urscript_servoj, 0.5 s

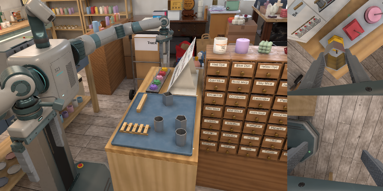R joints 102 94 -69 135 -66 113 -134, 306 -470 239, 0 0 -100, 0 -100 0, 128. L joints 88 75 -78 70 86 -99 -44, 539 713 138, 0 0 -100, -62 -79 0, 46. Torso joints 687. Camera 703 -872 715, -18 85 -50, 98 18 -6
servoj([1.7752, 1.6371, -1.2065, 2.3562, -1.1568, 1.9716, -2.3400]) # right
rq_move(0) # right
servoj([1.5397, 1.3159, -1.3600, 1.2214, 1.4997, -1.7360, -0.7682]) # left
rq_move(163) # left
set_torso([0.687])

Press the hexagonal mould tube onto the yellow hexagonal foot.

servoj([1.7952, 1.6359, -1.2234, 2.3558, -1.1554, 1.9749, -2.3384]) # right
servoj([1.5081, 1.3311, -1.4316, 1.2409, 1.5309, -1.6346, -0.7591]) # left
rq_move(183) # left
